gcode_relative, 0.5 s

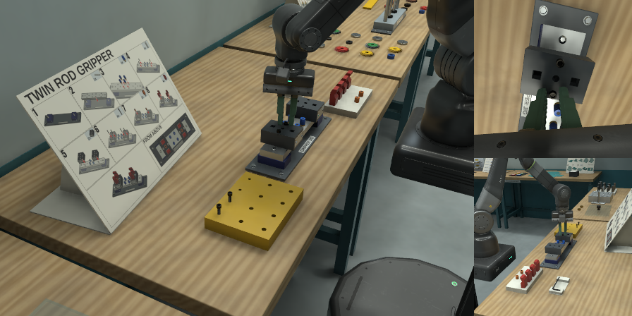R 411 231 94, 0 0 -100, 96 29 0, 15. Base. Camera 53 1173 616, 39 -75 -53, -88 -47 1

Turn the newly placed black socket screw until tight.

G91 G1 X-0.7 Y0.1 Z-0.1 A-0.1 B0.1 C53.7 S14.8
